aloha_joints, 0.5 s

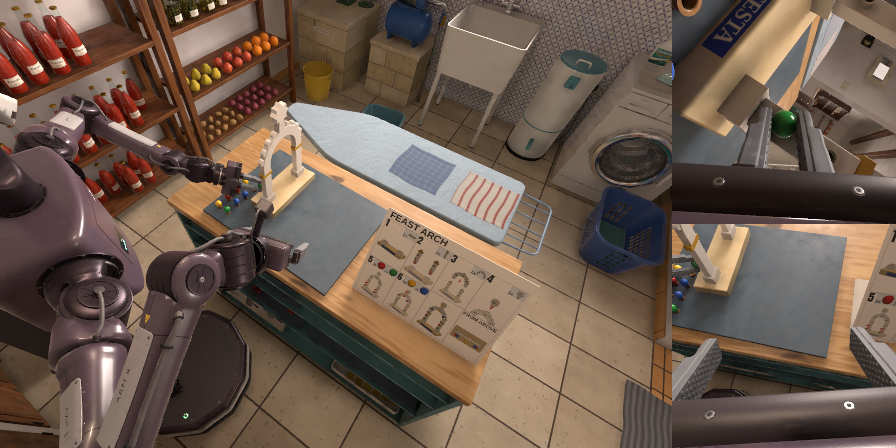R joints 59 104 -21 138 -61 25 -67, 412 -252 372, 58 41 -71, 57 -82 0, 110. L joints 47 69 -85 115 12 -13 -3, 549 144 101, 78 -52 -35, 48 14 87, 20. Torso joints 780. Base. Camera 253 -610 968, 39 44 -81, 80 -60 6
[0.824, 1.197, -1.488, 2.006, 0.206, -0.232, -0.047, 0.18, 1.033, 1.822, -0.369, 2.402, -1.071, 0.439, -1.176, 1.00, 0.780, 0.000, 0.000, 0.000]

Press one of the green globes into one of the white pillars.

[0.788, 1.203, -1.493, 1.983, 0.277, -0.158, -0.036, 0.00, 1.036, 1.825, -0.372, 2.403, -1.069, 0.441, -1.175, 1.00, 0.780, 0.000, 0.000, 0.000]
